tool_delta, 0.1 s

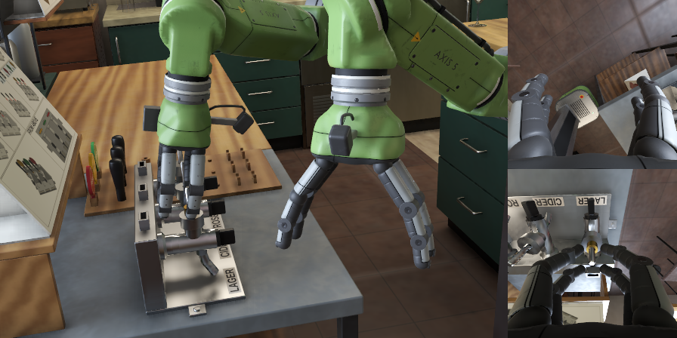R -133 359 769, -20 98 -3, 18 0 -98, 23, tips 18 -20 146, 18 20 146, -18 19 146, -18 -20 146. L 84 333 587, -8 98 -18, -92 0 39, 126, tips 18 74 147, 18 -74 147, -18 -74 147, -18 74 147. Base. Camera 501, -3 38 92, 100 7 0

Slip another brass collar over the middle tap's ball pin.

R497500484500500500501t500500500i500500500m500499500r500500500 L500500500 B500500500
